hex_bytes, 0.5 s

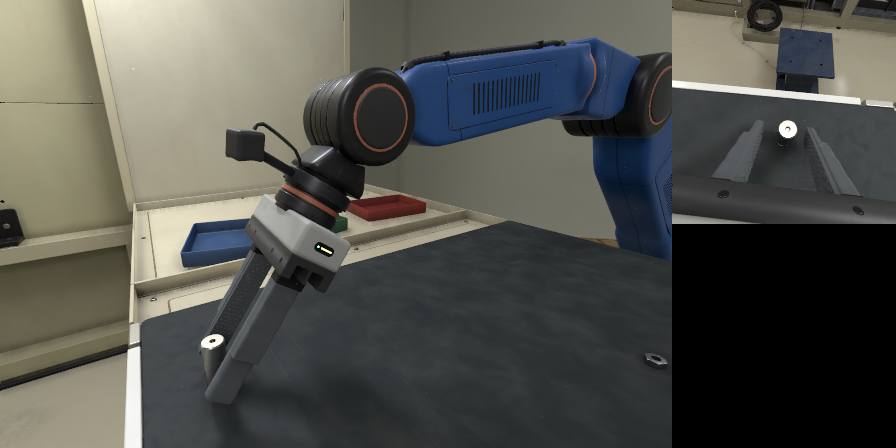R -118 222 256, -50 82 -27, -46 1 89, 56. Camera 970, 0 30 95, 100 2 0

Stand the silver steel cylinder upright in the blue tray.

80280E846808803806A4B
